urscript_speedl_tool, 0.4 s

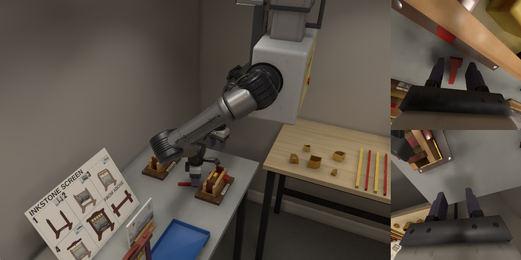R 109 967 1396, -1 100 0, -82 0 58, 40. L 3 1078 1272, 0 100 0, -5 0 -100, 46. Base. Camera 1114, 0 53 85, 100 0 0

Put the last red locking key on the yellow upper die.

speedl(in_tool([0.000, 0.000, 0.000, 0.00, 0.00, 0.00]), a=5) # right
rq_move(147) # right
speedl(in_tool([-0.002, -0.001, 0.036, 0.00, 0.00, 0.00]), a=5) # left
rq_move(130) # left
set_base([0.000, 0.000, 0.000])
